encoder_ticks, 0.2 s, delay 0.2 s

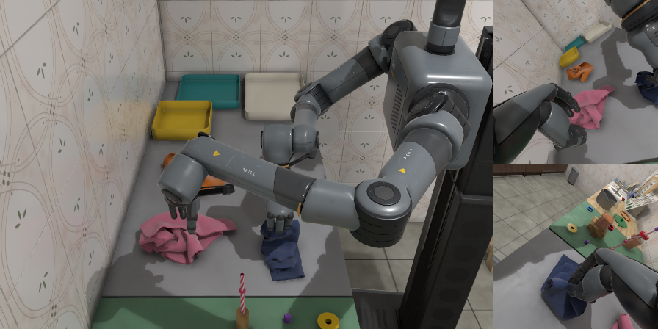R joints 52 8 -64 100 56 -80 -8, 385 194 912, 2 -20 -98, -12 97 -20, 0, tips 16 37 125, 24 53 126, 6 54 126, -13 48 121. L joints 47 75 -42 92 112 -68 -50, 592 301 1003, 0 -1 -100, -34 94 -1, 36, tips 17 -21 123, 26 -73 125, 6 -73 125, -15 -73 121. Torso joints 685. Base. Camera 380 1099 1734, 8 -81 -58, -99 -10 0
2640,2140,1319,3182,2685,1141,1951,0,16,37,125,24,53,126,6,54,126,-13,48,121,2588,2901,1572,3095,3327,1278,1480,36,17,-21,123,26,-73,125,6,-73,125,-15,-73,121,685,0,0,2048

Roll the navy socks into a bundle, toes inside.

2703,2061,1297,3079,2720,1125,1892,0,21,72,108,23,34,116,6,42,120,-13,47,121,2587,2901,1572,3095,3327,1278,1480,36,17,-21,123,26,-72,125,6,-73,125,-15,-73,121,685,0,0,2048
